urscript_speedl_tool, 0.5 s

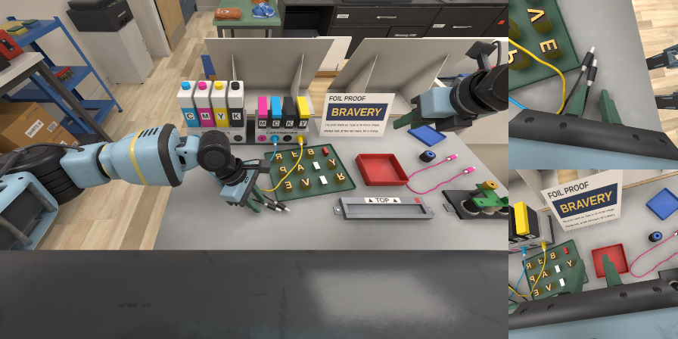R 366 288 342, 0 87 50, 100 0 0, 32. L 12 474 222, 47 87 -18, -38 1 -93, 26. Base. Head 0 54. Camera 492, 0 81 58, 100 0 0

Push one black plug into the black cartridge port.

speedl(in_tool([0.000, 0.000, 0.000, 0.00, 0.00, 0.00]), a=5) # right
rq_move(181) # right
speedl(in_tool([0.000, 0.024, 0.003, 0.11, 0.00, -0.19]), a=5) # left
rq_move(195) # left
set_base([0.000, 0.000, 0.000])
set_head([0.00, 0.00])
